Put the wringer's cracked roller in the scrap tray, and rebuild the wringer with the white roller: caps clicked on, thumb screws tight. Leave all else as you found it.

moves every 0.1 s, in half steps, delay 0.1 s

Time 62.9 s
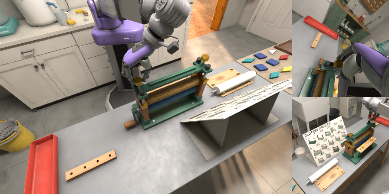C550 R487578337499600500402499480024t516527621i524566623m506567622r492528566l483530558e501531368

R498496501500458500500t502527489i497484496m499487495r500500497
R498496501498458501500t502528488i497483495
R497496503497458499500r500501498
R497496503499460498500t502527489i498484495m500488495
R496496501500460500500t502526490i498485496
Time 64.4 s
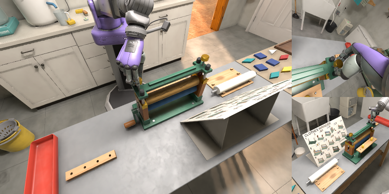C550 R487577337499600500470500405024t515527621i523566623m506567622r492529564l483531556e481532387

R498496501499458498500
R498496501500460500500
R497496503500460500500
R497496503499460498500
R496496501499460498500
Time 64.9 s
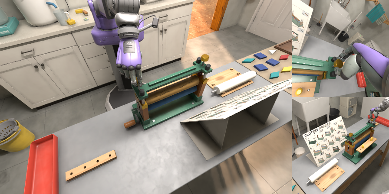C550 R487577337499600500506500400024t515527621i524566623m506567622r492529564l483531556e473532387

R496496501500458500500
R496496501500458500500
R497496503502458499500t502524491
R496496501501460497500
R498496501501460497500
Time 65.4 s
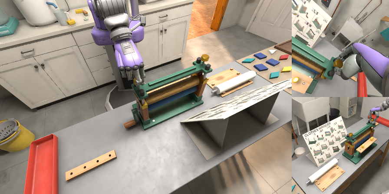C550 R487577337500600500542500409024t515527621i524566623m506567622r492529564l483531556e465532384

R498496501500460500500
R499496503500458500500
R497496503500460500500
R497496503502460499500
R497496503502460499500
